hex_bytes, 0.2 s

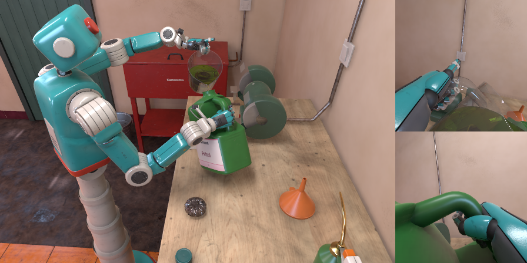R 104 500 784, 45 21 87, 82 -50 -30, 0, tips 24 43 67, 13 23 47, 3 22 47, -6 19 44, -14 19 43. L 38 378 965, 55 45 -70, -83 18 -53, 0, tips 42 -64 52, 14 -25 41, 3 -25 40, -8 -26 38, -19 -29 37. Camera 1657, -1 60 80, 100 1 0

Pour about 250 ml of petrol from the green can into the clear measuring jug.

800800800800800800FFF80080080080080080080080080080080080080780C80080C7FA7F9800800800FFF800800800800800800800800800800800800800800800
